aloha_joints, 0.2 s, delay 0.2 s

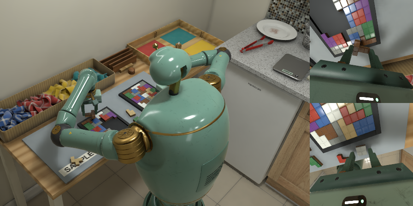R joints 90 72 -86 141 -133 106 41, 350 -271 48, -1 0 -100, -9 -100 0, 40. L joints 80 21 -63 96 123 -140 -92, 520 87 70, 0 0 -100, 54 84 0, 47. Torso joints 224. Base. Camera -439 812 1215, 46 -59 -67, -73 -67 9
[1.393, 0.362, -1.100, 1.671, 2.148, -2.449, -1.605, 0.43, 1.564, 1.263, -1.509, 2.469, -2.322, 1.842, 0.712, 0.36, 0.224, 0.000, 0.000, 0.000]

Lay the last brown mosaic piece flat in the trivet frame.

[1.398, 0.357, -1.128, 1.730, 2.166, -2.439, -1.844, 0.40, 1.564, 1.263, -1.510, 2.469, -2.322, 1.842, 0.713, 0.36, 0.224, 0.000, 0.000, 0.000]
